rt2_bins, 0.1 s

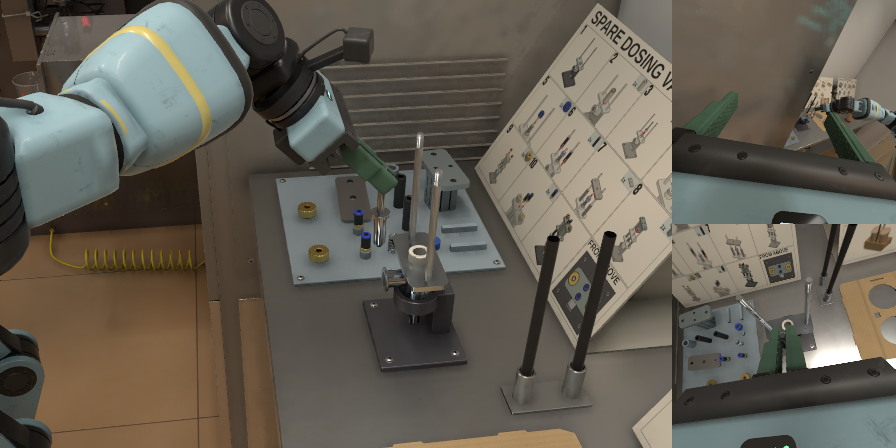R 516 -409 214, 67 -15 -73, -22 -98 0, 7. L 332 212 546, 70 -70 -14, -70 -71 7, 110. Base. Camera 210 -1063 646, 30 77 -56, 93 -35 2

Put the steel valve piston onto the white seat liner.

0 131 127 128 128 128 128 255 128 128 128 128 128 128 0 128 128 128
